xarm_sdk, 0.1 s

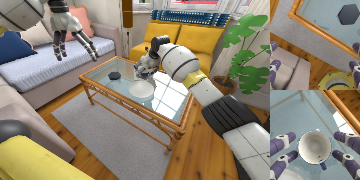R 1017 249 478, 36 35 -87, 71 -71 0, 103, tips 30 -65 234, 29 64 234, -29 65 234, -29 -64 234. L 723 632 681, 0 0 -100, 33 -94 0, 202, tips 29 117 235, 29 -117 234, -29 -117 234, -29 117 234. Camera 265 32 975, 68 28 -68, 38 -92 0
right.set_servo_cartesian([1016.9, 249.1, 478.5, 179.7, -30.0, 45.1])
right.set_gripper_position(435)
right.move_thumb(29.5, -64.6, 234.3)
right.move_index(29.5, 64.2, 234.4)
right.move_middle(-29.5, 64.5, 234.2)
right.move_ring(-29.5, -64.4, 234.3)
left.set_servo_cartesian([722.5, 631.6, 680.9, 180.0, 0.0, 19.2])
left.set_gripper_position(850)
left.move_thumb(29.5, 116.9, 234.5)
left.move_index(29.5, -116.9, 234.5)
left.move_middle(-29.5, -116.9, 234.5)
left.move_ring(-29.5, 116.9, 234.5)

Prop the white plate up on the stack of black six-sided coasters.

right.set_servo_cartesian([1014.8, 247.7, 486.0, 179.7, -30.0, 45.1])
right.set_gripper_position(438)
right.move_thumb(29.5, -64.8, 234.4)
right.move_index(29.5, 64.6, 234.4)
right.move_middle(-29.5, 65.6, 234.2)
right.move_ring(-29.5, -65.1, 234.2)
left.set_servo_cartesian([722.5, 631.6, 681.0, 180.0, 0.0, 19.3])
